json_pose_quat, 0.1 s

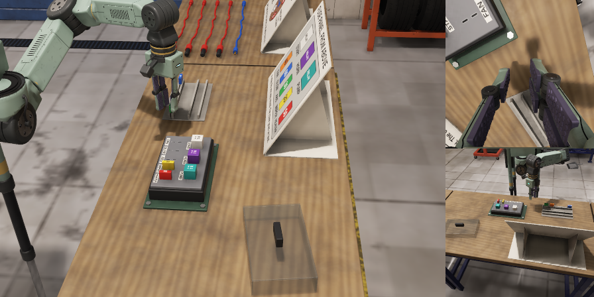R 625 89 987, 0 0 -100, -84 54 0, 26. Base. Camera 771 -1219 1757, 0 82 -58, 100 -1 -2
{"arm": {"position": [0.625, 0.089, 0.987], "rotation": [0.000, -0.478, 0.878, -0.003], "gripper": 0.026}, "base": [0.000, 0.000, 0.000]}

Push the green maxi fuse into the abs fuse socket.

{"arm": {"position": [0.624, 0.117, 0.987], "rotation": [0.001, -0.545, 0.838, 0.000], "gripper": 0.023}}
